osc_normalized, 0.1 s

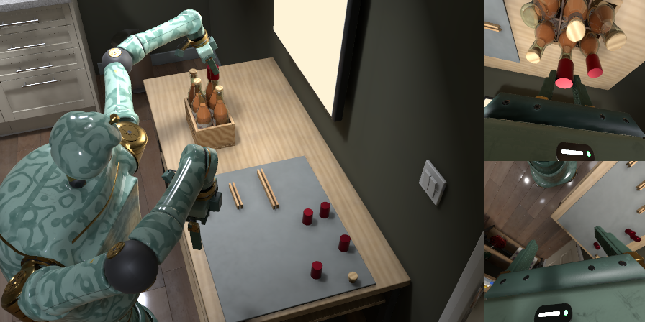R 346 45 1180, 0 0 -100, 0 100 0, 110. L 156 795 1115, 30 18 -94, -50 87 0, 32. Base. Camera 632 -703 2161, -18 70 -69, 97 23 -1

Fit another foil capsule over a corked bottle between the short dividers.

[0.000, 0.000, 0.000, 0.000, 0.000, 0.000, -1.00, -0.004, -0.005, -0.035, 0.000, 0.000, 0.000, 1.00, 0.000, 0.000, 0.000]
